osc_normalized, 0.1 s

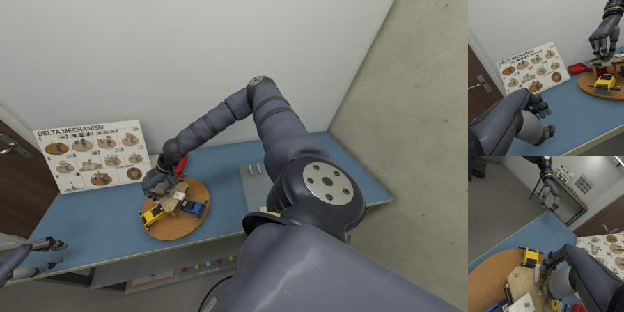R 501 -164 128, 0 -1 -100, 60 80 0, 12, tips 15 33 124, 24 61 125, 6 61 125, -9 40 57, -21 40 52. L 612 144 101, -1 -47 -88, -68 65 -34, 20, tips 15 -30 124, 21 -64 126, 4 -64 125, -12 -65 122, -27 -67 110. Base. Head -55 46. Camera 95 -67 661, 40 -57 -72, -82 -57 0

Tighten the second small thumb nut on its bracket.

[0.004, 0.004, -0.005, 0.004, -0.003, -0.186, 1.00, -0.001, -0.031, 0.006, 0.000, 0.012, 0.006, 0.000, 0.010, 0.001, -0.006, 0.004, -0.002, -0.002, 0.006, -0.006, 0.000, 0.000, 0.000, 0.000, 0.000, 0.000, 0.60, 0.000, 0.000, 0.000, 0.000, 0.000, 0.000, 0.000, 0.000, 0.000, 0.000, 0.000, 0.000, 0.000, 0.000, 0.000, 0.000, 0.000, 0.000, 0.000, 0.000]
